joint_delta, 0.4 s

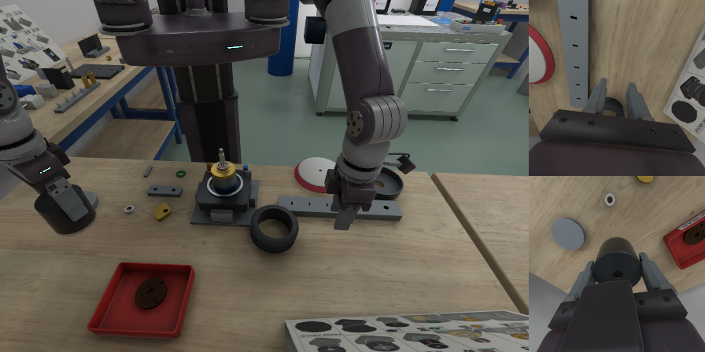R joints 23 32 49 72 0 27 -156, 436 -346 127, 1 0 -100, 73 68 1, 78. L joints -1 73 13 46 0 48 -110, 600 180 96, 0 0 -100, 93 -35 0, 36. Torso joints 878. Base. Camera 851 -71 499, -69 23 -68, 30 95 2

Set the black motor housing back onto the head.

R472393479565492565520490 L500500501501500499499500 B500500500
